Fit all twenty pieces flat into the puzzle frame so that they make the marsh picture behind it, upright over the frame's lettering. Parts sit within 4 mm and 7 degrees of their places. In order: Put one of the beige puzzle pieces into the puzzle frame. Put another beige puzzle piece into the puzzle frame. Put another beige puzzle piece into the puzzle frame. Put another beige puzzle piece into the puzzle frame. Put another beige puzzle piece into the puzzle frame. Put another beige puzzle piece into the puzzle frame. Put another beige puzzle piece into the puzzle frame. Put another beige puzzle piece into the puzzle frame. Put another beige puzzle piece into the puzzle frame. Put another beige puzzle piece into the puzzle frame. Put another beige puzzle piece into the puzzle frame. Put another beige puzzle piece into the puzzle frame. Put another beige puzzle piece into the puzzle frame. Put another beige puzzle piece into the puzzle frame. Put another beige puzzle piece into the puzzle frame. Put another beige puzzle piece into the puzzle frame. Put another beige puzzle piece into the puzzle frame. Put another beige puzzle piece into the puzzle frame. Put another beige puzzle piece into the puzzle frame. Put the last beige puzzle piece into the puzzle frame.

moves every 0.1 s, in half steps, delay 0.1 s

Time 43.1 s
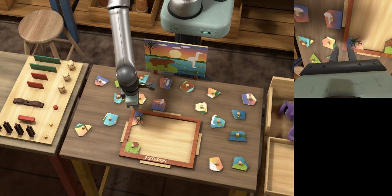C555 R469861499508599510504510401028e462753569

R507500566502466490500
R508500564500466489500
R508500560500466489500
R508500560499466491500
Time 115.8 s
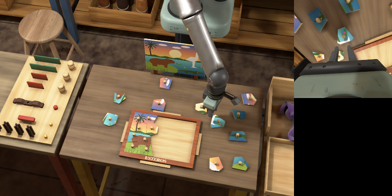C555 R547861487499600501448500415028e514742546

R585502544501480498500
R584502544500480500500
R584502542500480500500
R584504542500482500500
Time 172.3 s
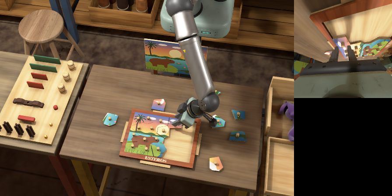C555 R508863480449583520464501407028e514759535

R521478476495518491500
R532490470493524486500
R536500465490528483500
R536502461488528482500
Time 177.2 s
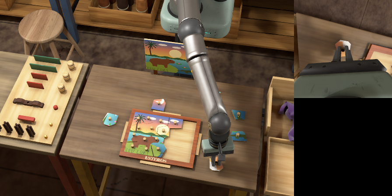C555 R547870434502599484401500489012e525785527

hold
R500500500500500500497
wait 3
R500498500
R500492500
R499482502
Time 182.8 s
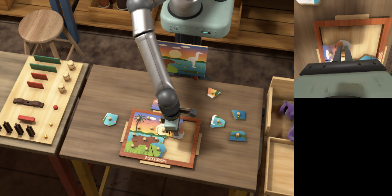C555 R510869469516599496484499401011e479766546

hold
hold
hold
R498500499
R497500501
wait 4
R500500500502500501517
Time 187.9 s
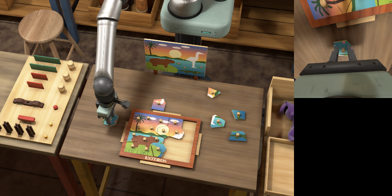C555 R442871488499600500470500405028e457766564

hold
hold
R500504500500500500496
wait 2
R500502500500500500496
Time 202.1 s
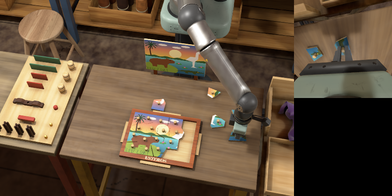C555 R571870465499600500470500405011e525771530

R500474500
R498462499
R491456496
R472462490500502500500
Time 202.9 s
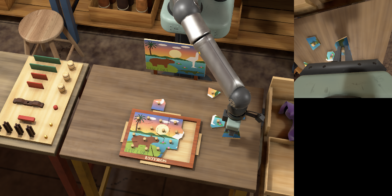C555 R561859461499600500469500405011e520765533

R409504473500504500500
R408502470500506500500
R408502472500506500500
R407502474500504500500
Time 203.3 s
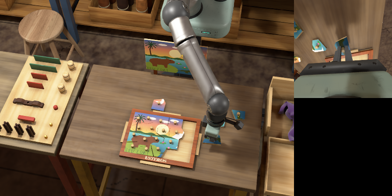C555 R544859456499600500465500406011e510768533

R409502475500504500500
R410502477500504500500
R416502478500504500500
R426504480499504502500
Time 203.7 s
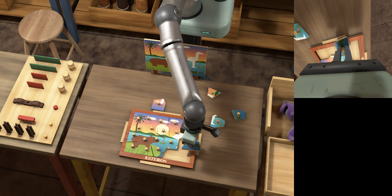C555 R524860450500600501462501407011e503773532

R441510480499504502500
R460516486
R480524492
R493522497
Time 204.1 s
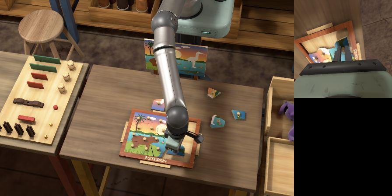C555 R508862445499600501459500409011e501780531

R499518497
R501510498
hold
hold
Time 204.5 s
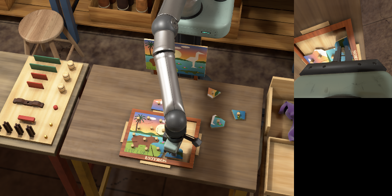C555 R507866445499600501459500409011e501783531

R500500500
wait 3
R500502500
hold
R501506498
R499508497
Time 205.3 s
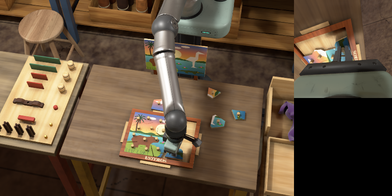C555 R507866445499600500459500409011e501783530

R498510499
R500510500
R498508499
R496504500
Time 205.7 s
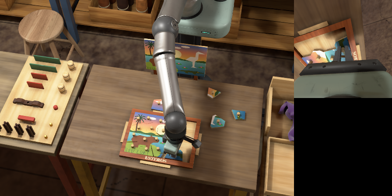C555 R507868444499600500459500409011e501784530

R493502501
R491500501
R491500501
R493500501
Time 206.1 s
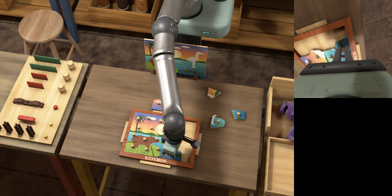C555 R506869444499600500459500409011e501785530

R493500501
R491500501
R491500501
R493502501
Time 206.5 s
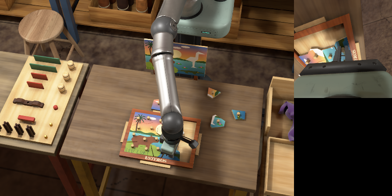C555 R504869444499600500459500409011e500785530

hold
hold
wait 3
R500500500501500498517
hold
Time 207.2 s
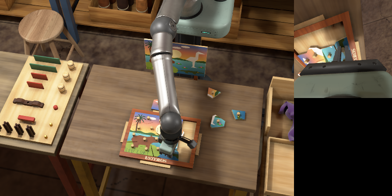C555 R503869445499600500459500409011e499785531

R500500500500500500500
hold
hold
hold
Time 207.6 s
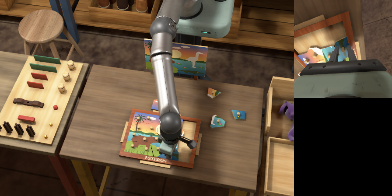C555 R503869445499600501459500409028e499785530

R500498500
R502492501
R502480501
R499470502
R497466507500506500500e485474509
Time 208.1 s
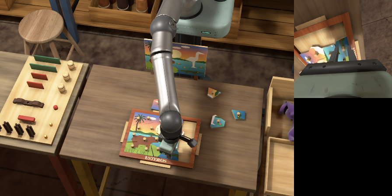C555 R503866445499600501459500409028e499784531

R498466514500512500500e479466515
R496476526500520500500e477456519
R494488536500528500500
R491496542500532500500
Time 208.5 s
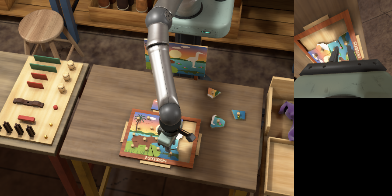C555 R503860449499600501449500414028e495776534

R492500544500534500500
R494504545500536500500
R495504543501536498500
R493502543501536498500
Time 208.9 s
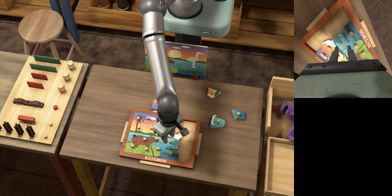C555 R501860459499600500428500431028e491765539

R493500543500536500500
R492500544502534501500
R491502546502534501500
R490502544500536500500
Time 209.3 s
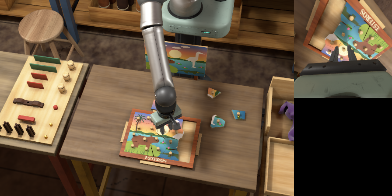C555 R500861467500600501414500450028e489757544

R489500541500536500500
R489498543501536498500e493472523
R492498544501534498500e494472526
R491498546500534500500e501470524
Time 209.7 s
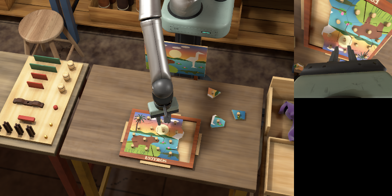C555 R498861478500600501402500479028e488749549

R491500546500536500500
R491500546500536500500
R493500543502534501500
R495500543502534501500
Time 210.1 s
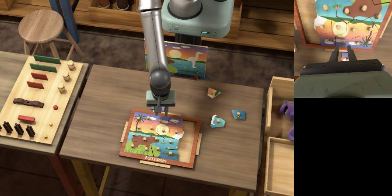C555 R496861488500600500400500506028e489742555

R497502544500536500500
R495502543500536500500
R493504543500534500500
R493504543500534500500
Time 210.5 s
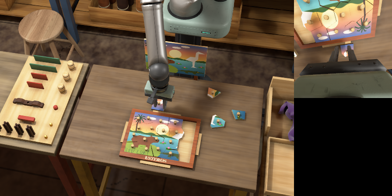C555 R495861497500600501405500532028e491737559

R494506541501532498500
R494510530501524498500
R495516522500516500500
R499516513500508500500
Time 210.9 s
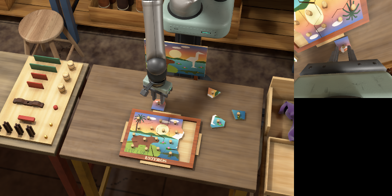C555 R493863504501600500414501552028e493733562

R500516504
R500510500
R501504498
hold
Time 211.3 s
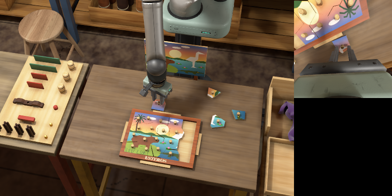C555 R494866506501600500415501553028e493734561

hold
R500500500
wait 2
R500504500
R501508498
R502514496
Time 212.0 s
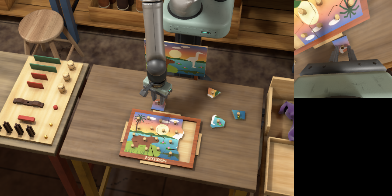C555 R494866505501600500415500553028e493735560

R503518497
R503518499
R500516500
R500510500
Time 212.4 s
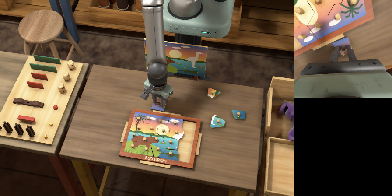C555 R494870505501600500415501553028e493737558

R500504500
hold
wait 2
R500502500500500500496
hold
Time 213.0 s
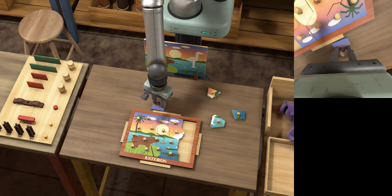C555 R494871505501600500415500553028e493737557

R501502498500500500496
hold
R500502500500500500496
hold
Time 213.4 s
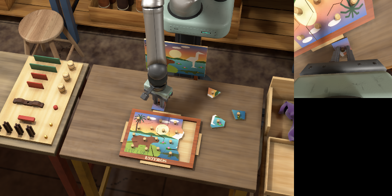C555 R494871505500600501415500553020e493738557

R502502501500500500496
hold
R500502500500500500497
hold
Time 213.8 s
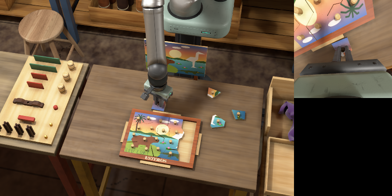C555 R494871505500600501415500553011e493737557

R500502500500500500497
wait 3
R500500500
R500496500
R501482503
R501468503
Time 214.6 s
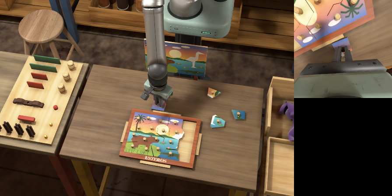C555 R494870505500600501415500553011e493737557

R500460500500498500500e496478524
R502456496500494500500
R505464493500482500500
R512478488500470500500
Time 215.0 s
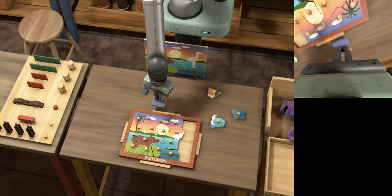C555 R494861505500600500413500550011e493733562

R513492484500460500500
R516498483500452500500
R515500485500450500500
R513502484500450500500
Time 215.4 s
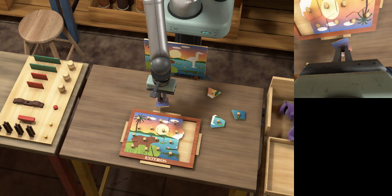C555 R498859502500600500402500520011e492733563

R513502484500450500500
R514502482500452500500
R516498483500452500500
R518498484500450500500
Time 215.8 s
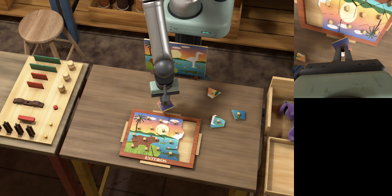C555 R500859498500600501402500482011e489736561

R516498483500450500500e483516493
R516498483500450500500e482518492
R516500483500450500500
R518500484500450500500
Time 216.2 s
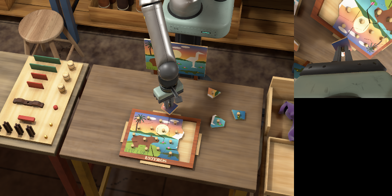C555 R504859495500600501416500446011e486739559

R518500484500452500500
R515500485500452500500
R518500484500450500500
R518502484500450500500
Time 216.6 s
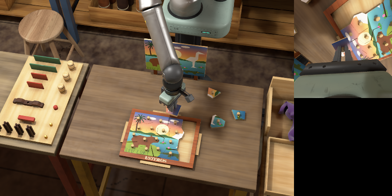C555 R507859492499600501438500422011e485742557

R516502483498450499500
R516500483498450499500
R516500483500450500500
R518500484500450500500e489524489
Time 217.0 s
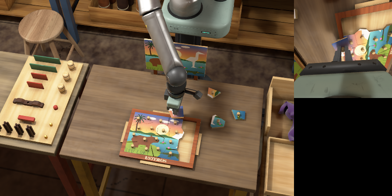C555 R510859488499600500477500403011e483746555

R516500483500452500500e489522489
R515500485500452500500e494520489
R516500483499450502500e496520488
R516502483500450500500
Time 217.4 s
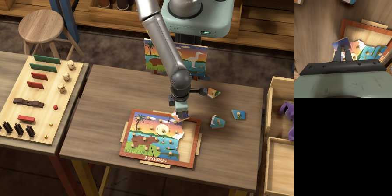C555 R514859484499600500514500401011e481751552

R516500483500450500500
R517502485500450500500
R517500485498450499500
R515500485498452499500
